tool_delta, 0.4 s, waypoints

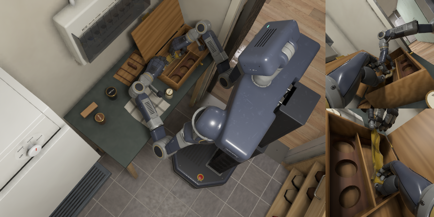R 125 1246 820, -4 100 -1, -98 -4 -18, 19, tips 15 32 124, 23 69 126, 4 63 125, -13 63 122, -27 64 109. L 46 1157 689, 36 75 55, -41 66 -63, 16, tips 15 -31 125, 21 -62 125, 4 -62 125, -13 -63 121, -27 -65 109. Base. Camera 2120, 3 93 36, 100 -3 0

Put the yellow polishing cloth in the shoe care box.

R497495509503499501497t500499500i499493499m500500500r500500500l500500500 L497501488499500500505t500505501i500500500m500501500r500500500l500500500 B500500500
